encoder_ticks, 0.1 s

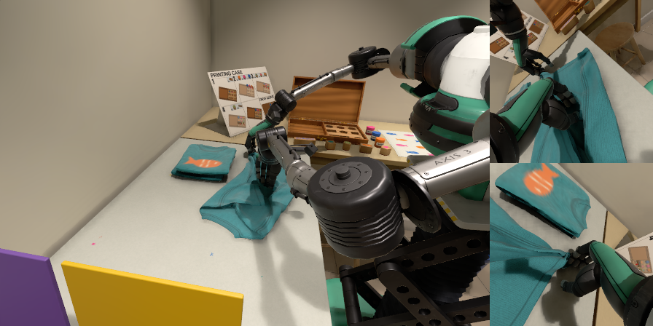R joints 81 70 -98 106 53 -50 55, 498 -310 20, -15 0 -99, 99 -6 -15, 39, tips 15 19 125, 21 72 125, 4 74 125, -13 75 121, -27 77 110. L joints 68 20 -85 90 74 -49 -21, 426 -111 16, 1 -1 -100, -8 100 -1, 18, tips 15 -31 124, 21 -64 125, 4 -64 125, -13 -59 122, -27 -61 109. Torso joints 236. Base. Camera 382 564 438, 17 -87 -47, -98 -22 5
2968,2845,932,3250,2649,1480,2669,39,15,19,125,21,72,125,4,74,125,-13,75,121,-27,77,110,2824,2272,1077,3068,2895,1495,1812,18,15,-31,124,21,-64,125,4,-64,125,-13,-59,122,-27,-61,109,236,0,0,2048

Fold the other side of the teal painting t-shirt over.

2966,2828,937,3229,2655,1471,2684,41,15,20,125,21,75,125,4,74,125,-13,75,121,-27,77,110,2824,2271,1076,3064,2895,1494,1810,19,15,-30,125,21,-64,125,4,-64,125,-13,-59,122,-27,-61,109,236,0,0,2048
